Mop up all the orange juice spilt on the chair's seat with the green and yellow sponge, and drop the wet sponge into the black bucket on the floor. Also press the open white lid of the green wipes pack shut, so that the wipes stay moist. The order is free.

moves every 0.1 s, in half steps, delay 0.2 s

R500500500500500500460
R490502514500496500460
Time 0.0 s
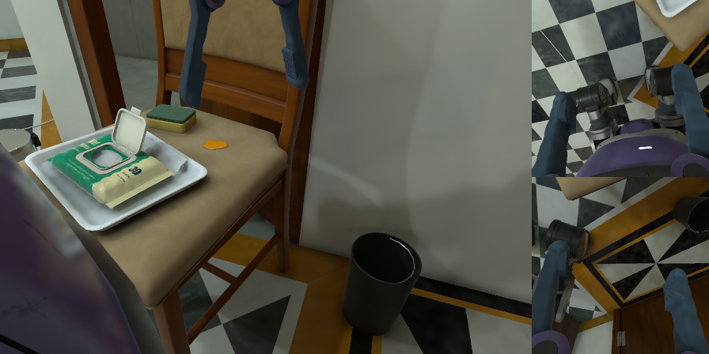C536 R496536332500600499589501546100e572464314 L415523319500600500589500547100e355500275

R473506536500490500460
R458508559500486500460
R447510577500482500460
R440512588500478500460
R435514594502476499462
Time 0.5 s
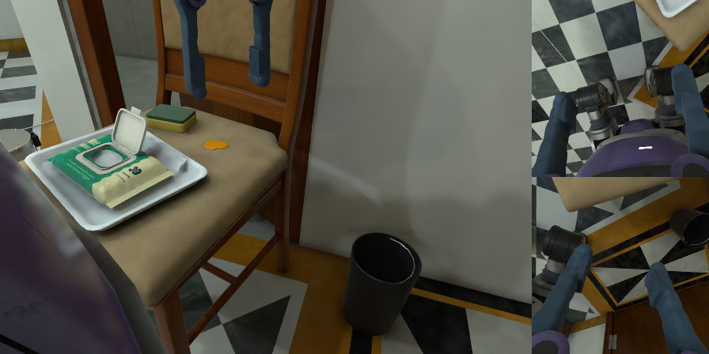C536 R489537341500600499585501553050e567478317 L415523319500600500589500547100e355500275

R431514595502476499500
R431512595502476499500
R433512594502476499500
R437512593503474501500
R440514588503476501500
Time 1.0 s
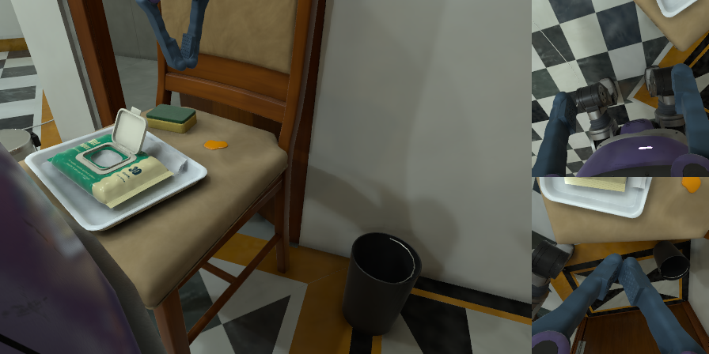C536 R471540367501600498571501571000e543497330 L415523319500600500588500547100e355500275

R442518581503478501500
R445524578504478501500
R450532574504480501500
R458532561503484501500
R468528546502488499500
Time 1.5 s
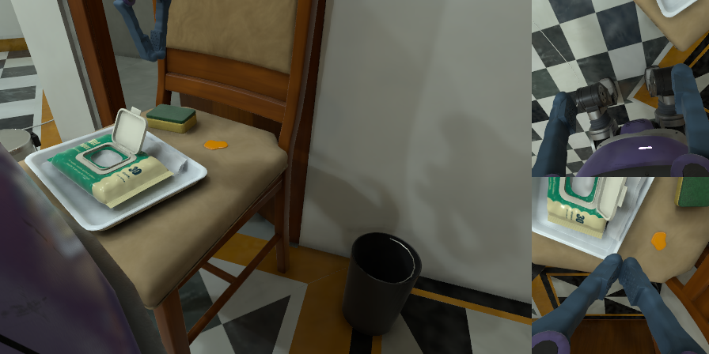C536 R454546390501600498553501585000e519498341 L415523319500600500588500547100e355500275

R480518529
hold
R501502504503500501500
hold
hold
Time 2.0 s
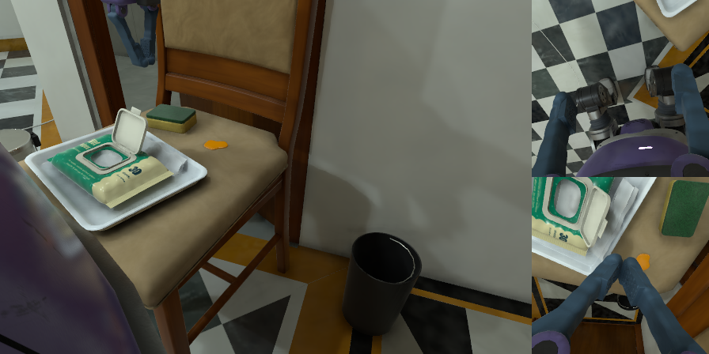C536 R448550398501600498547501588000e506496344 L415523319500600500588500547100e355500275

R500508500 L500506500
R500522500e503516501 L500520500e500518500
R500536500e504534501 L500536500e500536500
R503544501e502544499 L500546500e500544500
R500544500e502542499 L500544500e500542500
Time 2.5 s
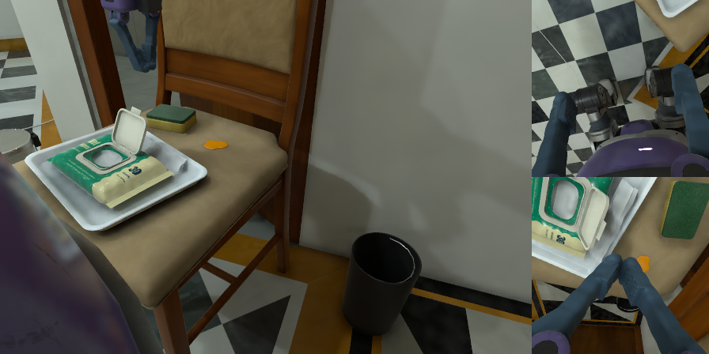C536 R448554398501600499547501588000e506497344 L415526319500600500589500547100e355501274

R500538500e503540501 L500536500e501540502
R500522500e503528501 L500522500e501528502
L500506500
hold
hold
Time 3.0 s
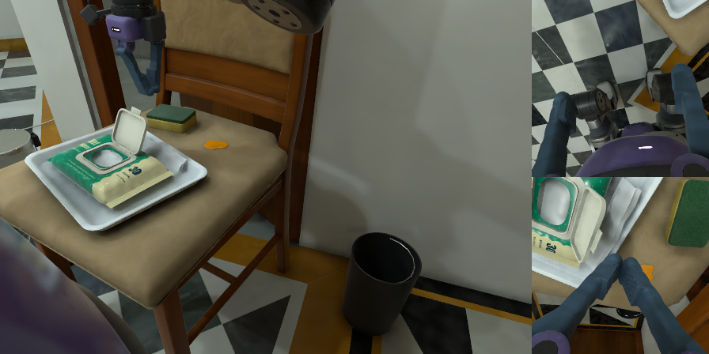C536 R448563398501600499547501588000e507508344 L415535319500600500588500547100e355512275

hold
hold
R500526500
R497550497
R485552486
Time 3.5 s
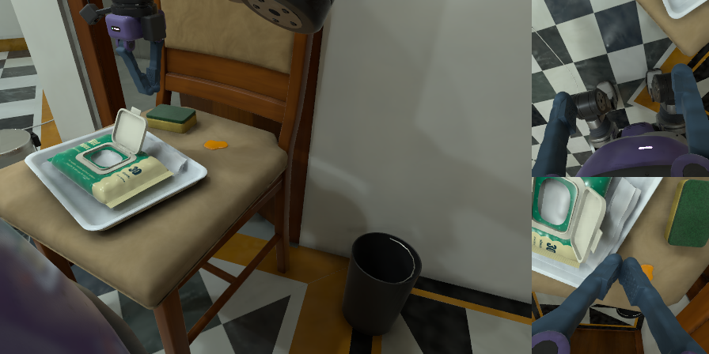C536 R448563398501600499547501588000e507508344 L415535319500600500588500547100e355512275

R475538472
R466518458
R461504449
R462500451
R465506456
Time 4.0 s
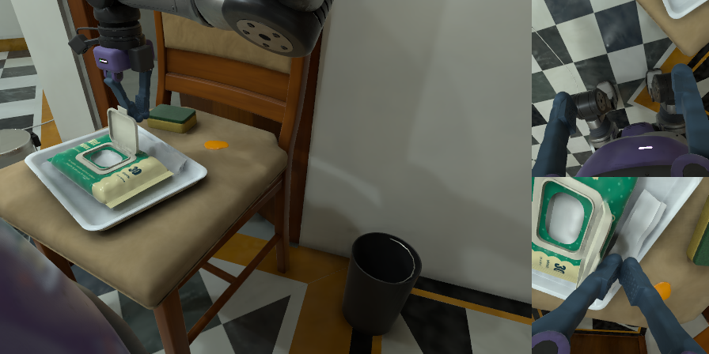C536 R442573391501600499547501588000e504513341 L415535319500600500588500547100e355512275

R467512460
R467516462
R473522469
R479524473
R485522478
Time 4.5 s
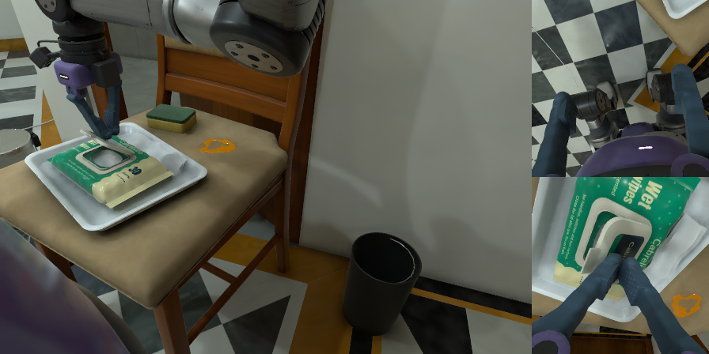C536 R433576379501600499547500588000e501517338 L415535319500600500588500547100e355512275

R489518485
R494516494
R499516496
R501516497
R500514500
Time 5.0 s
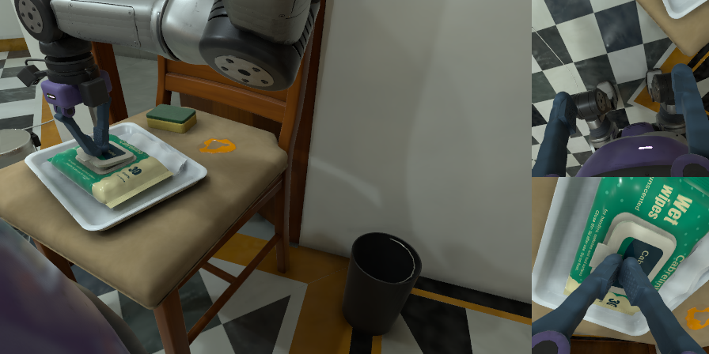C536 R430582375501600499547501588000e499520336 L415535319500600500588500547100e355512275

R500510500
R500506500
R500496500
R500486500
R500486500
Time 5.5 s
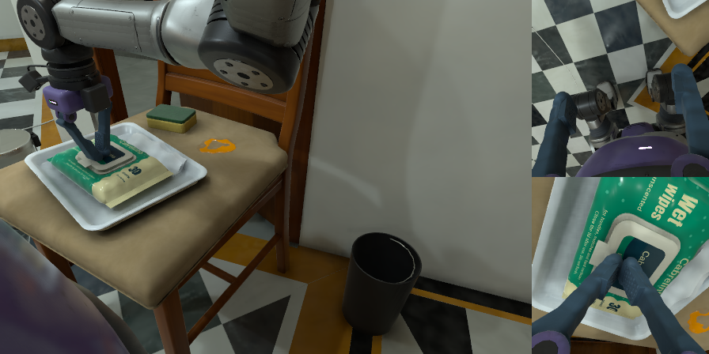C536 R430583375501600499547501588000e498520335 L415535319500600500589500547100e355512275

hold
hold
R506476513500500500540
R513452527501500502540
R519442542503500503540
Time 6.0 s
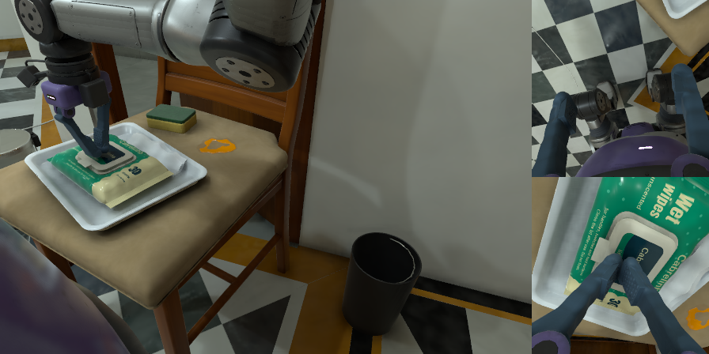C536 R430581375501600499547501588000e499520336 L415535319500600500588500547100e355512275

R524446557506500505540
R529460579514500517540
R536478596524502528540
R542490600527502533537
R542496600527502533500e559496494
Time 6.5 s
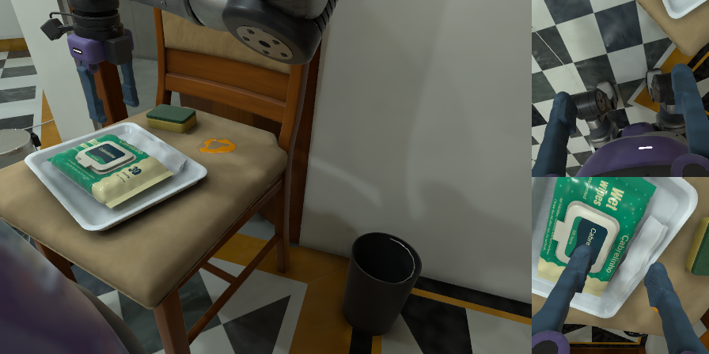C536 R436568392491599507547498588070e504514340 L415535319500600500589500547100e355512275

R541500598527502533500
R537502591527502531500
R532520576517502522500
R524536562507502510500
R516540545
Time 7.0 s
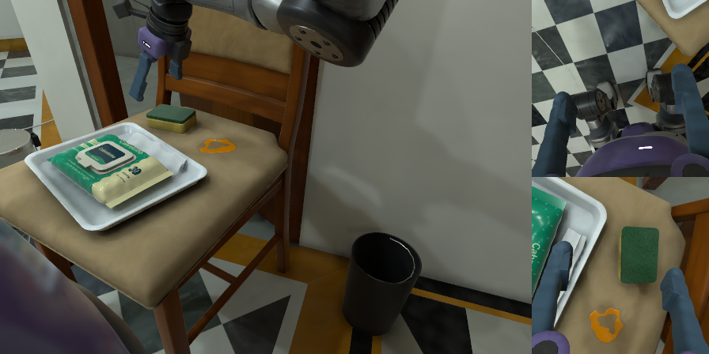C536 R446567418463588530550492586094e517514339 L415535319500600500588500547100e355512275

R515534533
R509522516502500499500
hold
hold
hold
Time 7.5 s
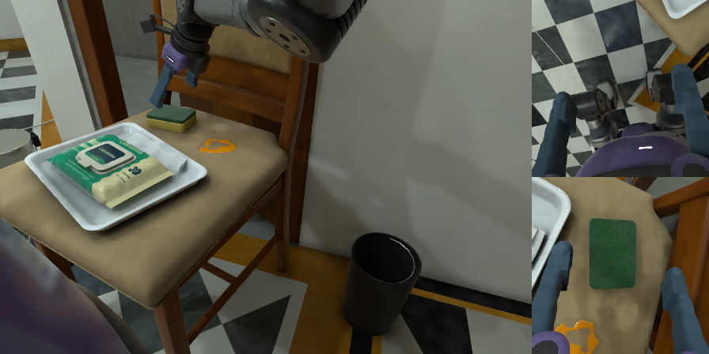C536 R450575427461587531550492586094e510513340 L415535319500600500589500547100e355512275

R492516507
R487532512
R486536509
R491532505
R495530504
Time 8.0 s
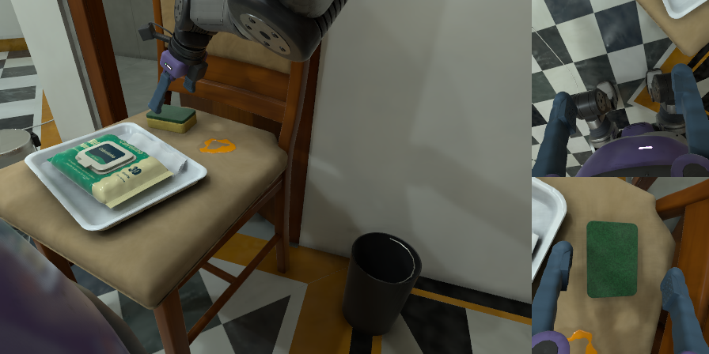C536 R449580429461587531550492586094e506513341 L415535319500600500588500547100e355512275

R499532503
R499530503
R498524501
R500514500
hold
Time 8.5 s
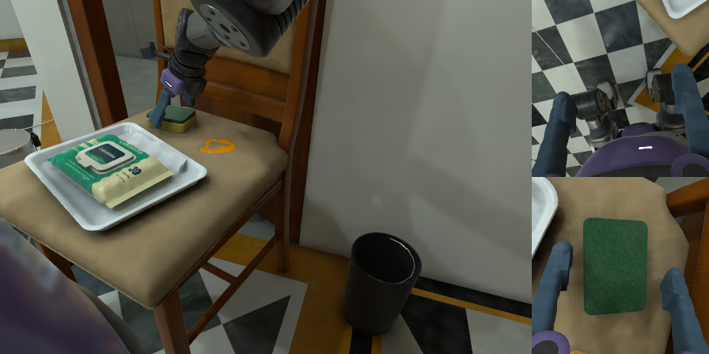C536 R447588429461587531550491586094e497512341 L415535319500600500588500547100e355512275

hold
hold
R500500500500500500460
R500500500500500500460
R500500500500500500460
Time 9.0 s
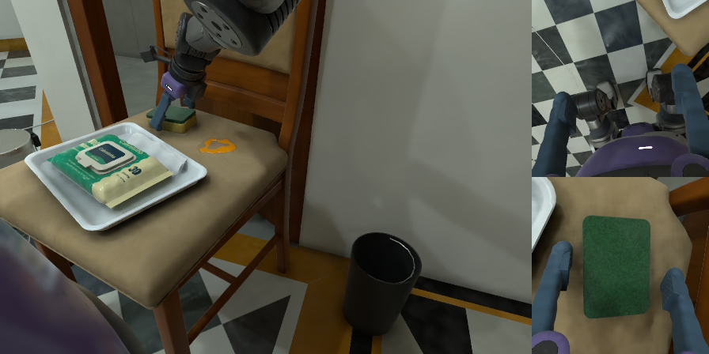C536 R447589429461587532550491586094e495512341 L415535319500600500588500547100e355512275

R500500500500500500460
R500500500500500500471
hold
hold
hold
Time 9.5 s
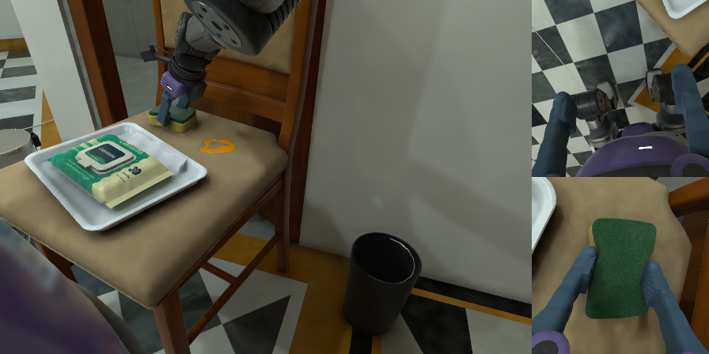C536 R447589429461587532550491586046e495512341 L415535319500600500588500547100e355512275

hold
hold
R509480495
R519460488
R535462477
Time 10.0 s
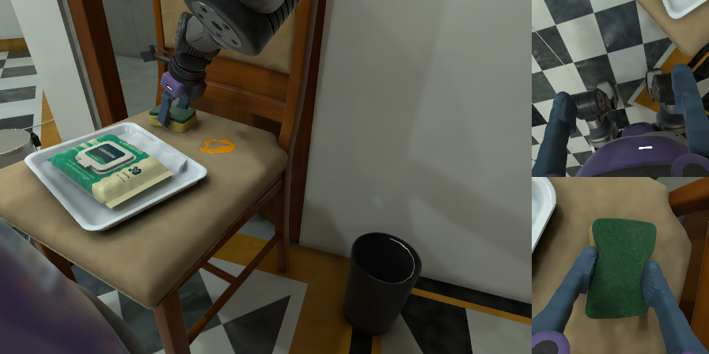C536 R447589429461587531550491586045e495512341 L415535319500600500589500547100e355512275

R547476462
R560488452
R567494446
R566498444e597500461
R560502445e585492465
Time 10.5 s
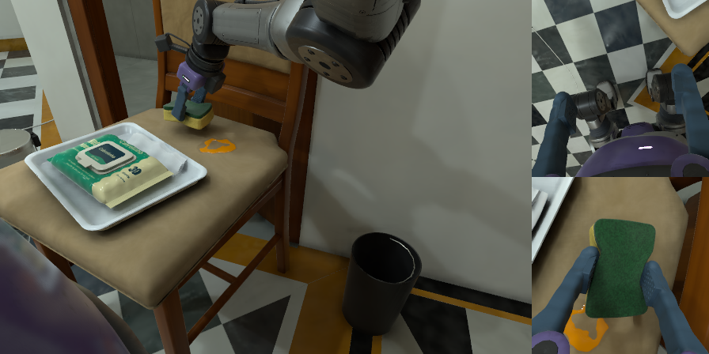C536 R460581420462587532551491586045e519518335 L415535319501600500588500547100e355512275

R548510458
R537518470
R525528480
R516534484
R508532491
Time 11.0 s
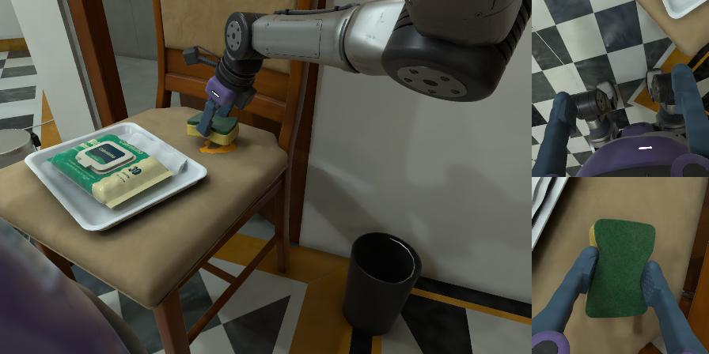C536 R474584408461587532551491586045e539517326 L415535319500600500588500547100e355512275

R501524496
R495514485
R493508471
R494506462
R499504465
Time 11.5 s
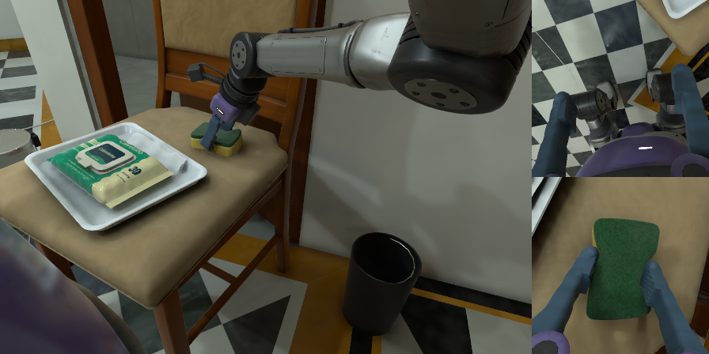C536 R475590405461586532551491586045e540519324 L415535319500600500589500547100e355512275

R514504485
R526504509
R528504523
R524504530
R518502536
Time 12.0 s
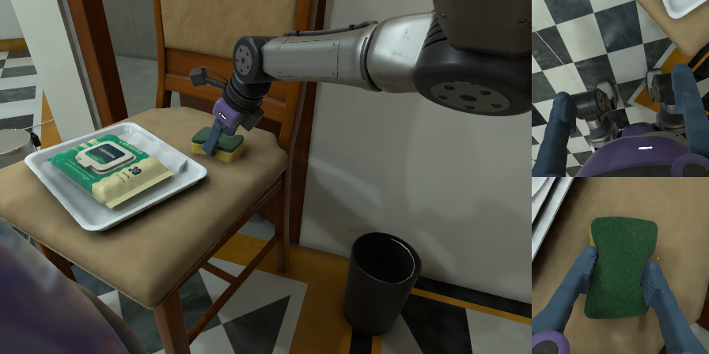C536 R477590402461586532550491586045e544519321 L415535319500600500588500547100e355512275

R511502541
R502502541
R495502537
R481502527
R471504515
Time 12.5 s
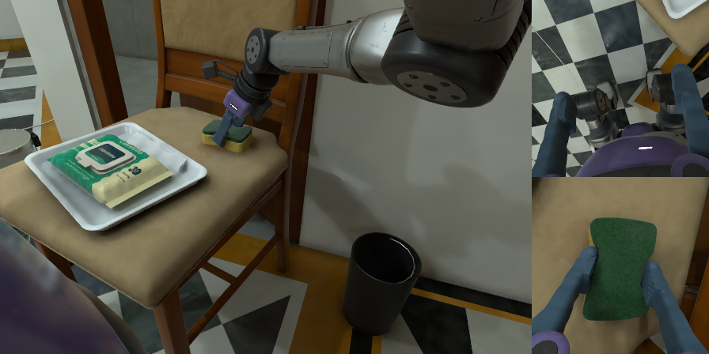C536 R480590411461587531550492586045e539518325 L415535319500600500588500547100e355512275

R468504499
R467504483
R470504472
R477504465
R486504461
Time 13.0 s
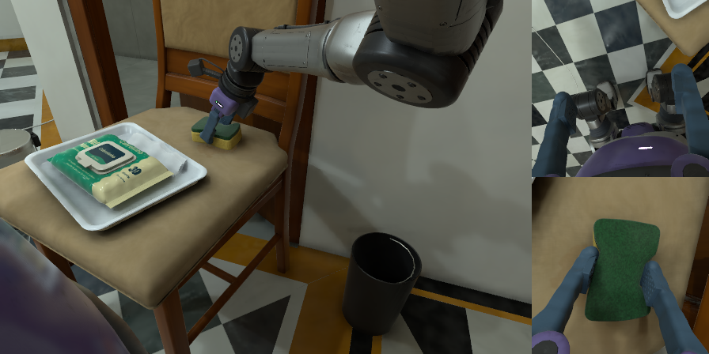C536 R473590412461587532551491586045e534520328 L415535319500600500588500547100e355512275

R493504456
R503506457
R513504462
R520494471
R522480483
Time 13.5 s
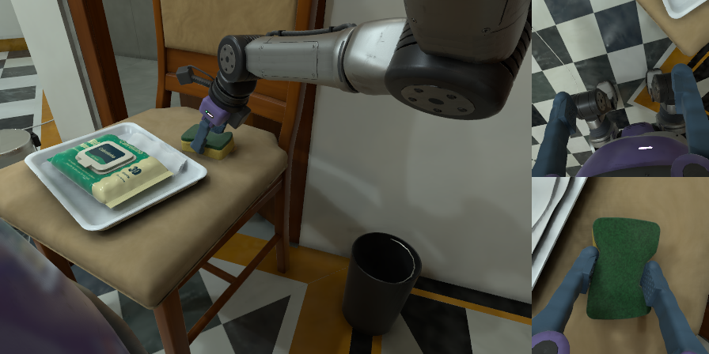C536 R471590402461586532551491586045e540520323 L415535319500600500588500547100e355512275

R520456492
R519438494
R527440494498504501500
R541452489498508501500
R558466486498518501500
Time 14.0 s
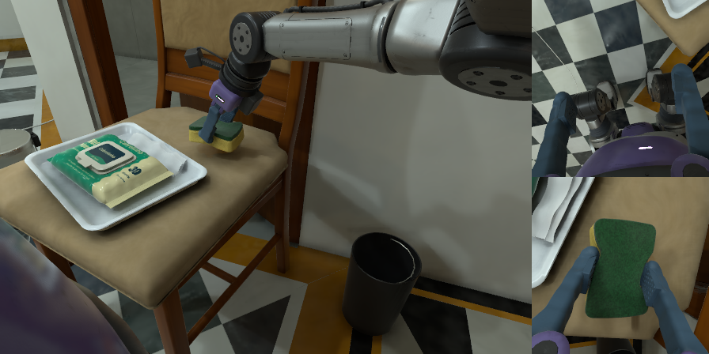C536 R477579398461587532551491586045e549515321 L415535319500600500588500547100e355512275

R571474486497530503500
R579480486497534503500
R580482488498530501500
R565486488498524501500
R547490489498518501500e527452492
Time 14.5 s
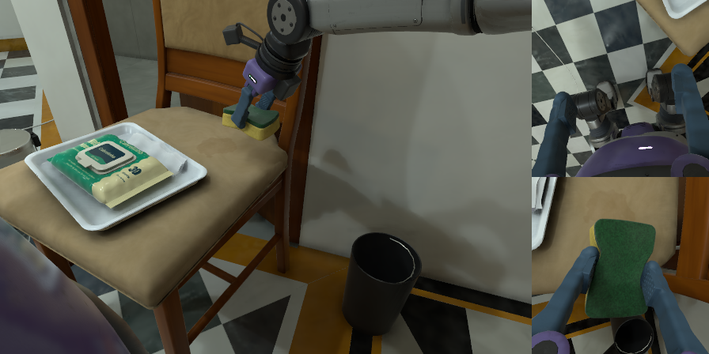C536 R495571394469587538570494571045e563503315 L415535319500600500588500547100e355512275

R525496494498510501500
hold
R502502499
hold
R504500499500502500500
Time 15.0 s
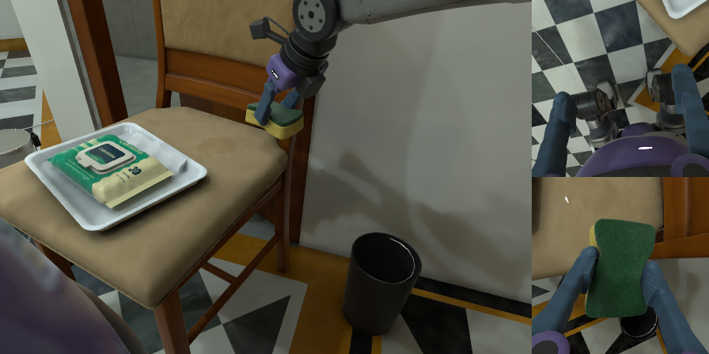C536 R504569393472587541577495563045e569493313 L415535319500600500588500547100e355512275

R525502494498512501500
R553506488498526501500
R579514479496538501500
R597524474496546501500
R602534477496550501500
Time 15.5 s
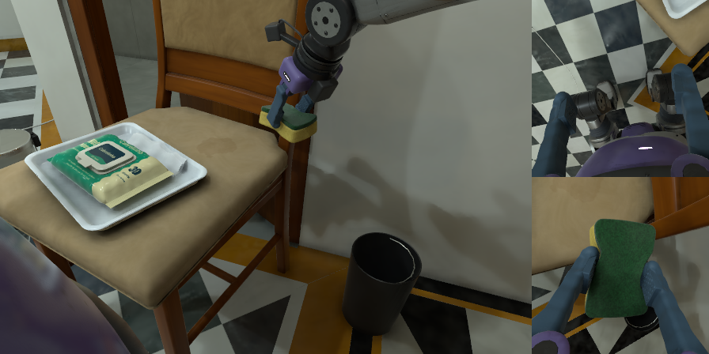C536 R512570391478587543585496552045e571489312 L415535319500600500589500547100e355512275

R602546478495550504500
R598558486497546503500
R592570492496542501500
R582582495496536501500
R575588498496532501500
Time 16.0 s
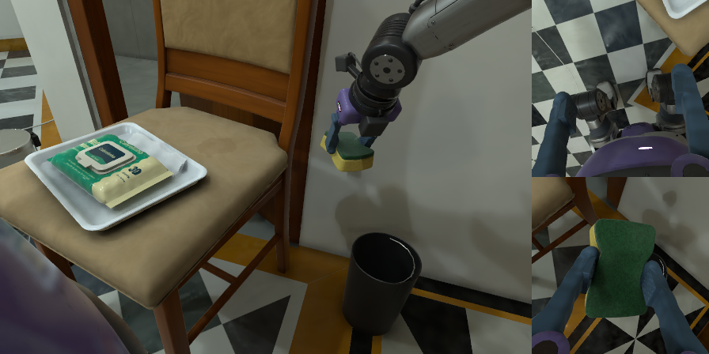C536 R540583386496589546599499510045e575478310 L415535319501600500588500547100e355512275

R571592499498530501500
R569594499497530499500
R568590502497530499500
R566584504498528501500 L500500500
R553576502498522501500
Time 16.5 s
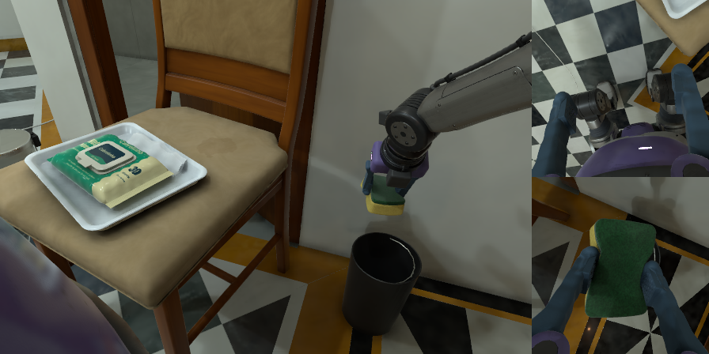C536 R560607385508590542598500480045e571501304 L415535319500600500589500547100e355512275

R537572499498518501500
R520570502500510500500
R508568506
R500558508
R497546505
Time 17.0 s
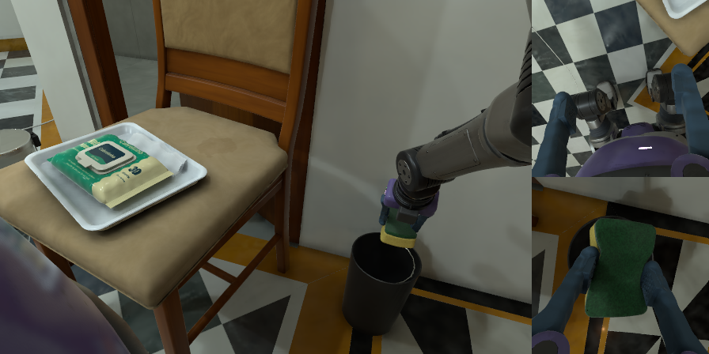C536 R572628385514591539593501464045e557519306 L415535319500600500588500547100e355512275

R497526503
hold
hold
hold
R498500501500500500540
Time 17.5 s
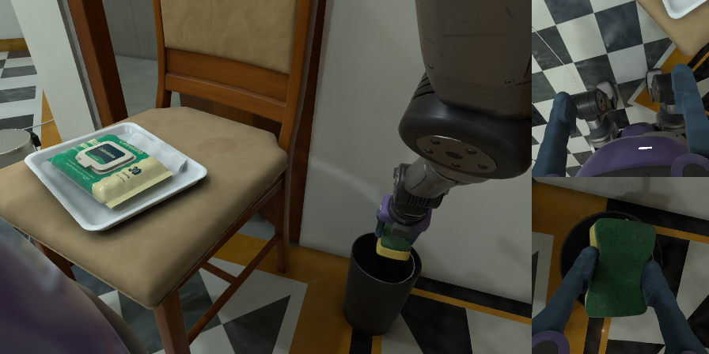C536 R572636386514591539593501464045e542528313 L415535319500600500588500547100e355512275

R500500500500500500540
R500500500500500500540
R500500500500500500540
R500500500500500500527
hold
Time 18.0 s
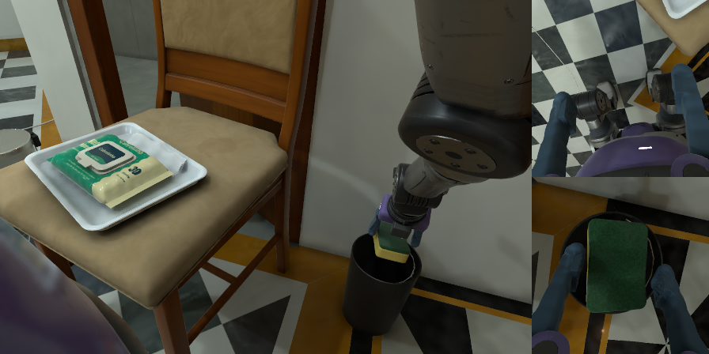C536 R571636386514591539593501464083e542528313 L415535319500600500588500547100e355512275

hold
hold
hold
hold
R500496500
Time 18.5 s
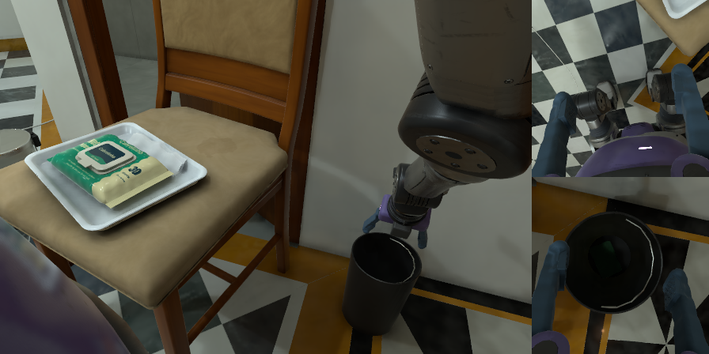C536 R572636386514591539593501464100e542528313 L415535319500600500588500547100e355512275

R500476500
R499452498e578466461
R497432490
R493420485
R489418478
